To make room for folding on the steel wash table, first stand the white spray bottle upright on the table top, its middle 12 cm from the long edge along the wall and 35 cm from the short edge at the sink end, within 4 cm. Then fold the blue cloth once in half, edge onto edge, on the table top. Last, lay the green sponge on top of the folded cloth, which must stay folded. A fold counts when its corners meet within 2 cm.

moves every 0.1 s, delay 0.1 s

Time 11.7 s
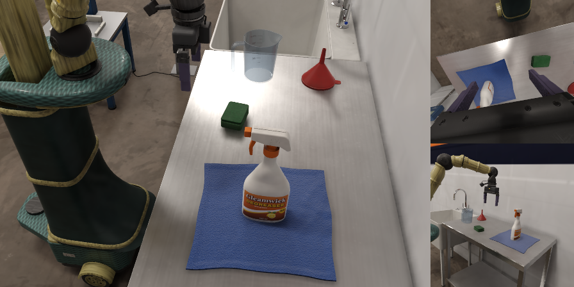C543 R486630447500600500515500599110e427564498

hold
R502499497500500498500
R504499493499500495492
R508499487498500491500
R513498482498500487494
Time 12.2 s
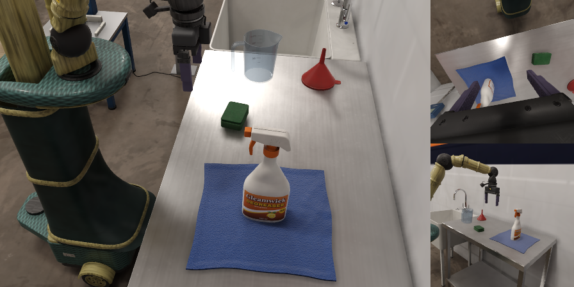C543 R488630445505600499515500599102e427564497

R516497478498500483500
R517497475498500482494
R517496474497500481500
R517496473497500481495
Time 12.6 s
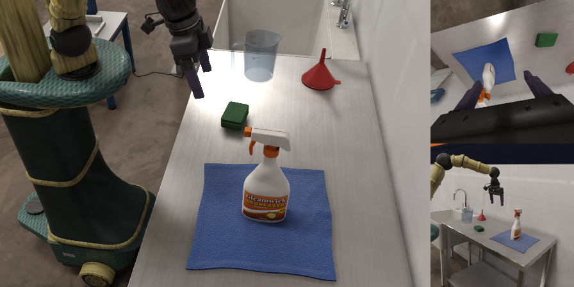C543 R495629435529596496515500599090e424564494

R517496473497500481500
R518496472497500481496
R519496471497500481500
R519496471497500481496
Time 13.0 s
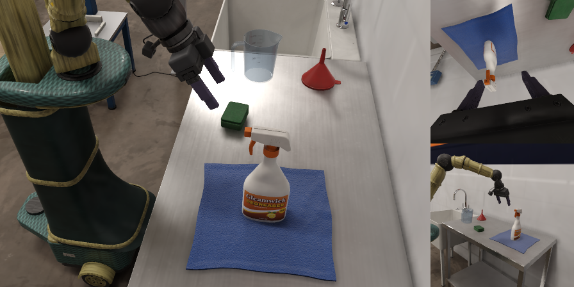C543 R501628425551586492515500599081e421566488

R518496471497500482500
R517495472498500483500
R514495477498500486500
R509497484498500490500
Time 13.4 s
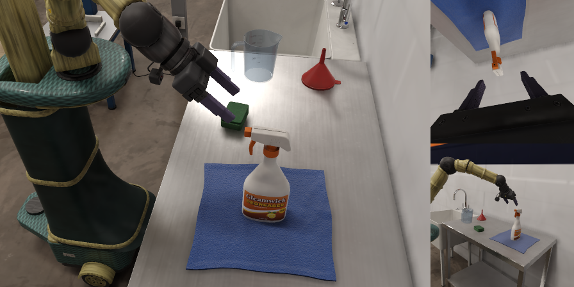C543 R510626411573568489515500599077e419571478

R505498491499500494500
R502499497500500497497
hold
hold
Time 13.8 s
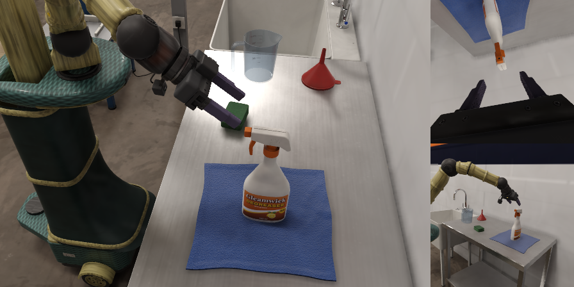C543 R512625408578562489515500599074e417573474

hold
hold
R505504499
R511509498500500500497
R519517497
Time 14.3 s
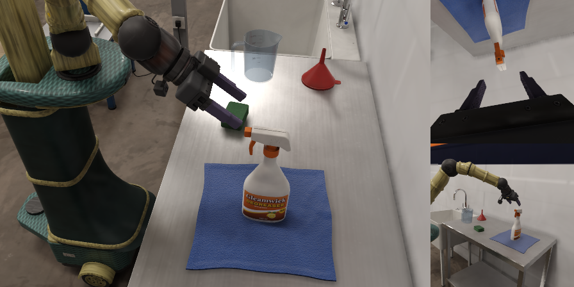C543 R513626408578562489515500599074e418574473

R524522497
R525521497499500500494
R524520497499500500484
R522518497
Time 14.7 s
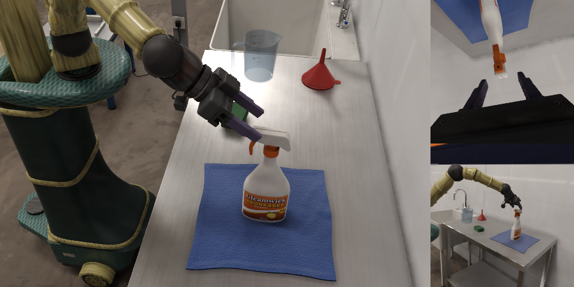C543 R522634407578562489514500599065e424579469

R521517497500500499495
R517513497
R512509499500500500500
R506504500
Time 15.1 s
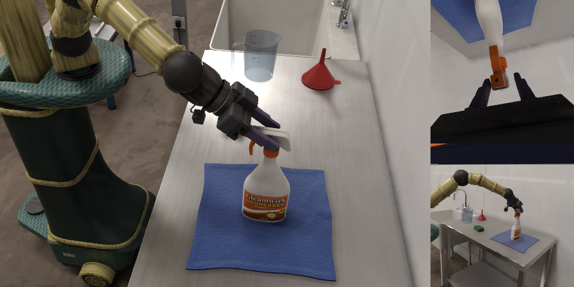C543 R532642405578561489514500599050e431586465

R502501500
hold
R499500500500500500460
R500500500500500500460
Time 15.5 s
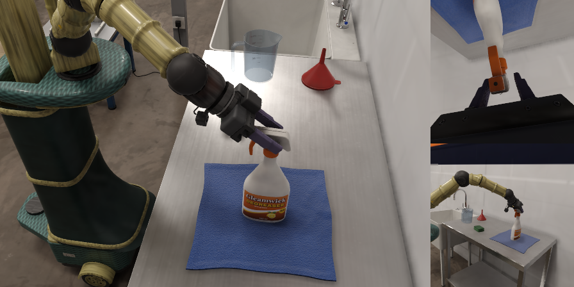C543 R533643405578562489514500599050e432587465

R500499500500500500460
R500500500500500500476
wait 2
R500491500
R501482503
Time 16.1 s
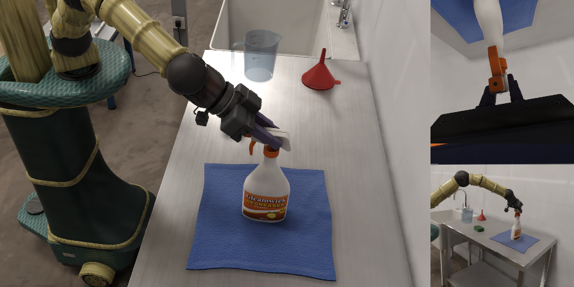C543 R533643405578562488514501599024e432587465

R509476514
R518475527
R525483538
R528492543
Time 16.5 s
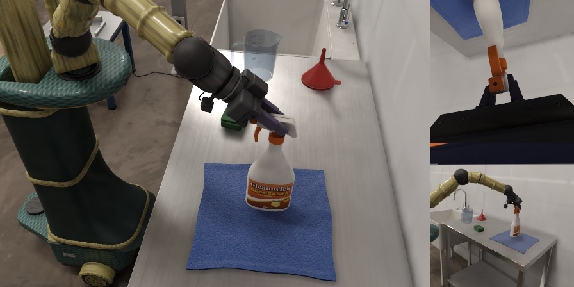C543 R537636410578562488514501599024e435584470

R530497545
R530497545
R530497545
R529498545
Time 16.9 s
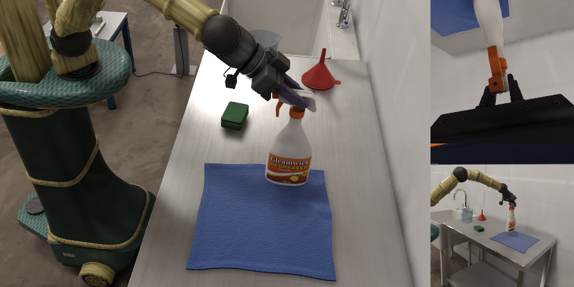C543 R550634429578562488514501599024e441581479

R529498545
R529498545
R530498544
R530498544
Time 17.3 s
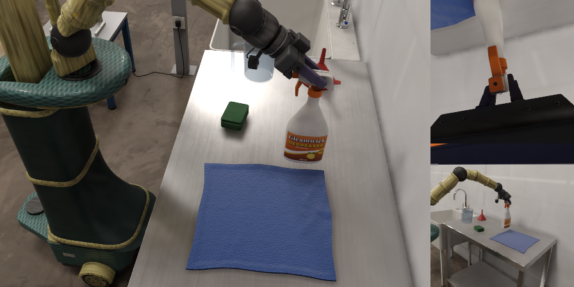C543 R563635448578562488514501599024e450580490

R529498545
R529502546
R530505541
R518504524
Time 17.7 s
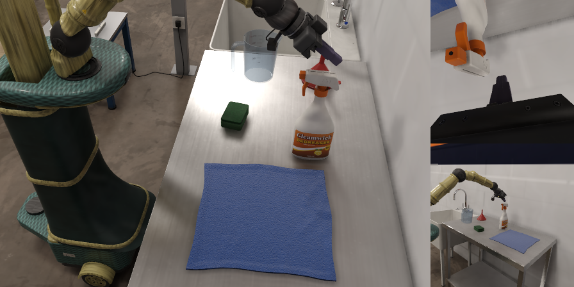C543 R576634467578561488514501599000e459583503

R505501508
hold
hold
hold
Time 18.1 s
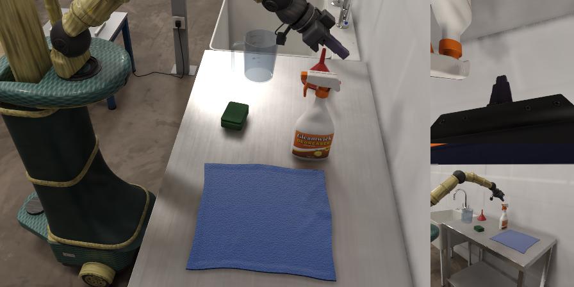C543 R581635474578561488515501599000e463585507

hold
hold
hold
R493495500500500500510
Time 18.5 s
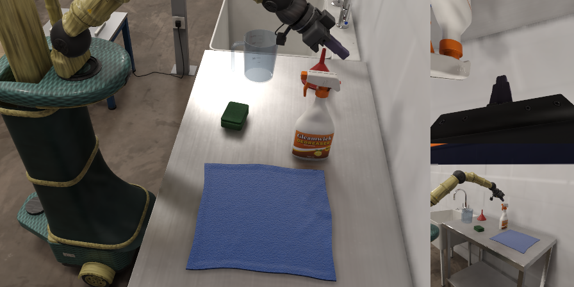C543 R581635474578561488514500599000e463585507

R484489499500500500534
R472482496
R464480493500500500524
R459484487
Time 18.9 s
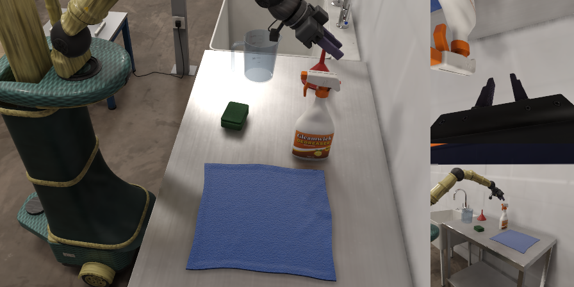C543 R575631473578561488515500599034e457579506

R456490481500499500515
R458496476
R463499476501499501505
R473501482
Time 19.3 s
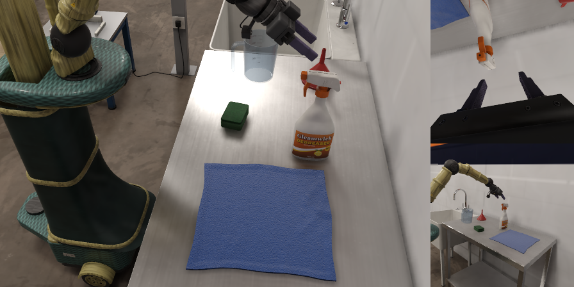C543 R557626465579561489514501599070e441570501

R482501488
R491500494
hold
hold
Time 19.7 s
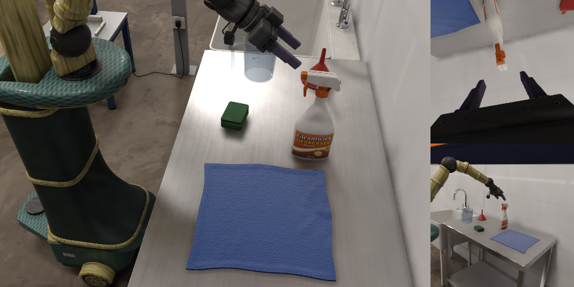C543 R548626460578562490513500599075e434567497

hold
R505504500
R512509499500500500497
R520516498
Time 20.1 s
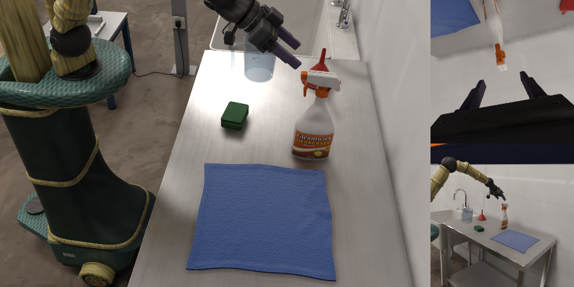C543 R549627460578562490513500599075e435568497

R525520497500500500493
R526521497
R525520498499500499490
R523518498
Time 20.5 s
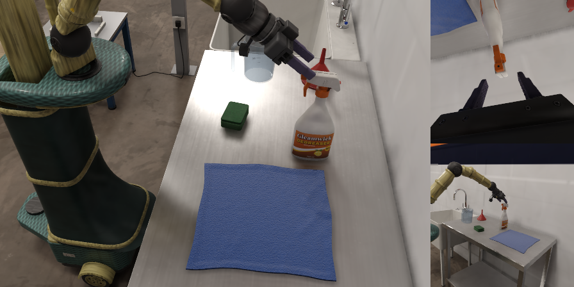C543 R557634459578562490513500599065e444575494

R521516497500500500495
R517513498
R512510499
R506504499
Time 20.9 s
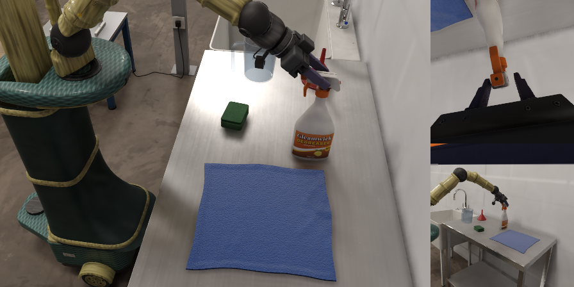C543 R568642458578562490513500599050e453582492

hold
hold
R499500500500500500460
R499500500500500500460
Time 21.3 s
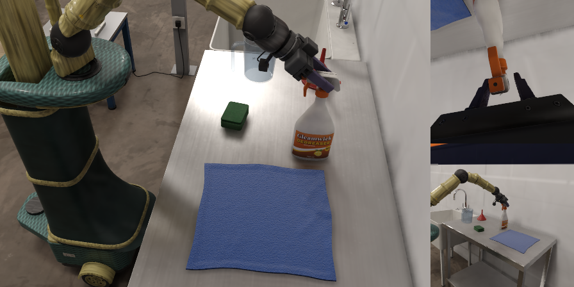C543 R569643457578562490513500599050e455584492

R500500500500500500461
hold
hold
hold
R500491501
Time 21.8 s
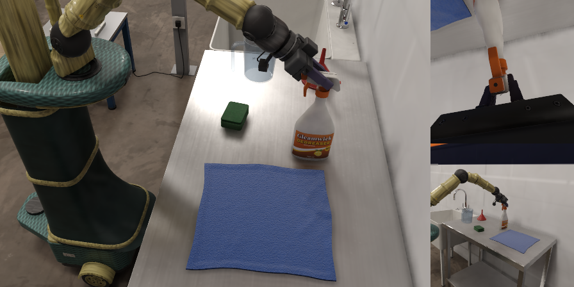C543 R569644457578562490513500599024e455584492

R501483502
R507475511
R514473523
R523482534
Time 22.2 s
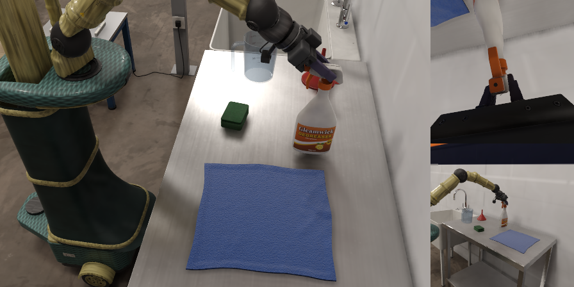C543 R571638460577563490513500599024e455583495

R527492539
R528499541
R528498542
R528497542
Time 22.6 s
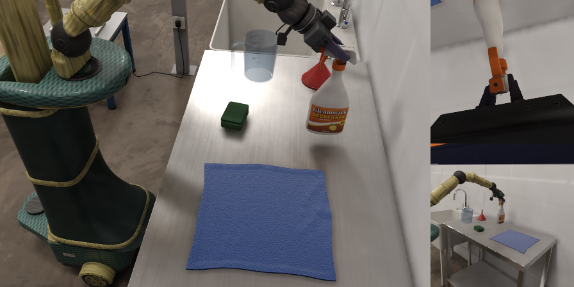C543 R583636477578562490513500599024e463586506

R527498541
R524504536
R520510529
R511513517
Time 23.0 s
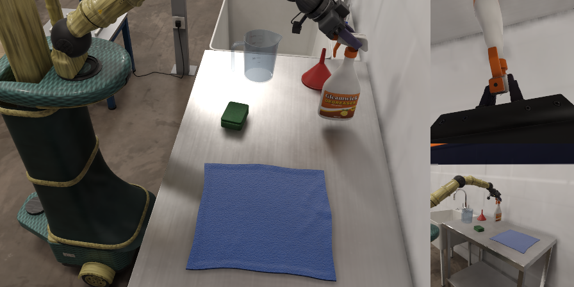C543 R595637494578562490513500599024e472594518

R502513505
R497510499
R497506499
R498502500
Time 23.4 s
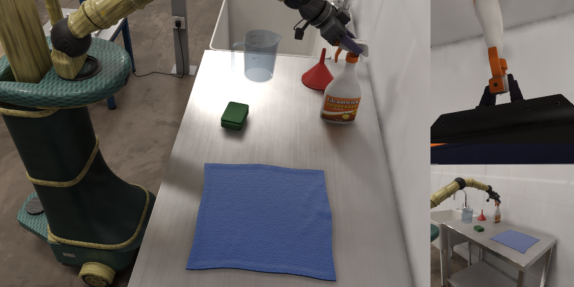C543 R597643496578562490513500599024e475598520

hold
hold
hold
R499498500500500500500
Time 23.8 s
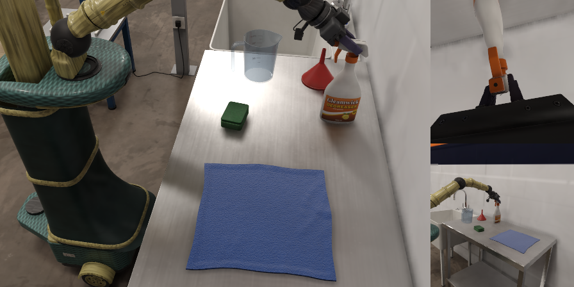C543 R597643496578561490513500599024e475598520

hold
hold
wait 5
R499497500500500500536
R499499500
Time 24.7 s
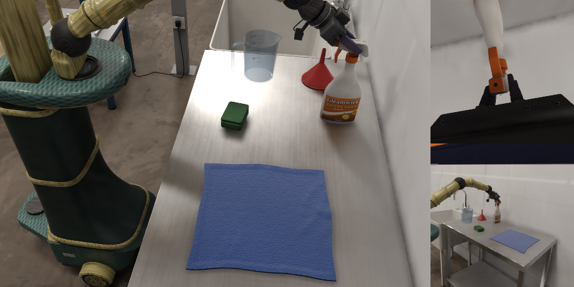C543 R597643496578561490513500599024e475598520

hold
hold
hold
R497496501
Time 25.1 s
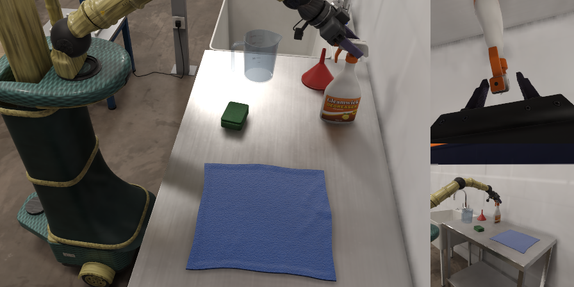C543 R597643496578561490513500599060e475597520

R493490501
R486478500
R479467499
R471467489
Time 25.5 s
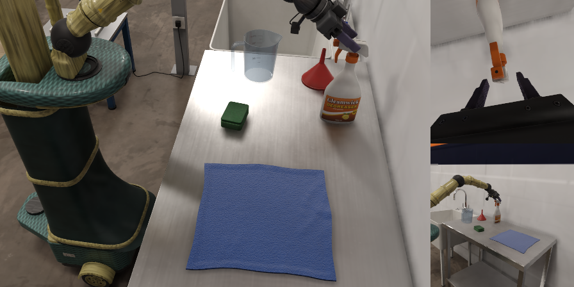C543 R593637496578561490513500599060e472593520

R466479474
R466492462
R467500457
R468506458
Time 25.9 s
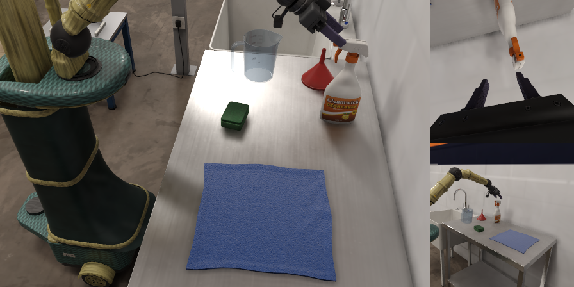C543 R580629486578561489513500599060e460581514

R468509458500500501497
R468512457500500502500
R468515457501500504497
R468518459501500505500
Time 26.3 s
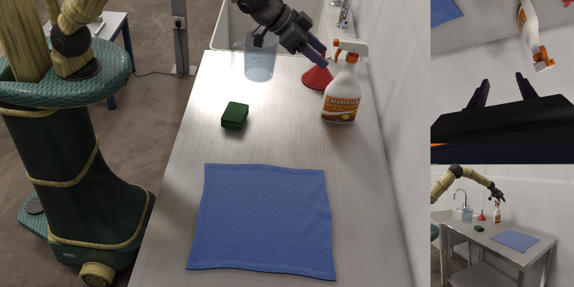C543 R566633468578562489513501599057e450576501

R468519460501499505497
R468520459500499504500
R468521458500500504497
R469521459501500505500
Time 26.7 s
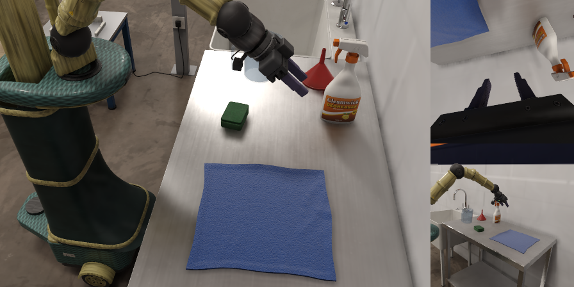C543 R551642448573568490512501599048e443576489

R469521460501500505497
R469521459500500504500
R468521460501500504500e491510478
R468521460501500505500
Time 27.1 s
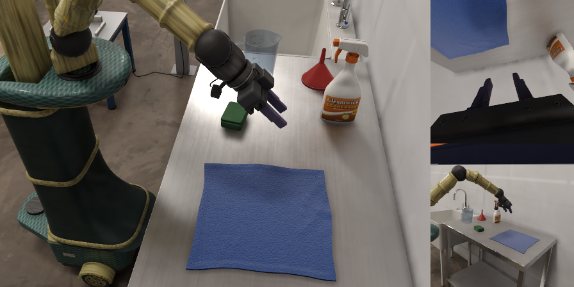C543 R537652431568573491512500599045e438579478

R469521460500499505495
R469521459500499504500
R468521459501500504497
R468521460501500505500
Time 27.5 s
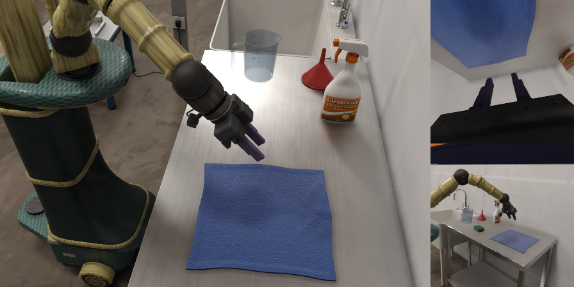C543 R525660415564577492511500599040e434585468

R469521460500500505497
R469521459500500504500
R468521459500500504497
R468521460500500504500
